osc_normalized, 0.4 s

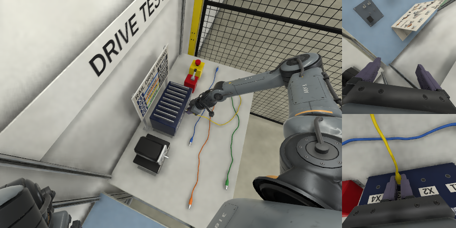R 426 -438 64, 39 15 -91, -36 93 0, 15. L 309 217 476, -10 46 -89, 53 77 34, 94. Base. Head -46 63. Camera 204 -45 876, 32 -33 -89, -72 -70 0

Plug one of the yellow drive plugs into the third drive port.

[0.014, 0.005, -0.004, 0.006, -0.008, -0.002, 0.33, 0.000, 0.000, 0.000, 0.000, 0.000, 0.000, -1.00, 0.000, 0.000, 0.000, 0.000, 0.000]
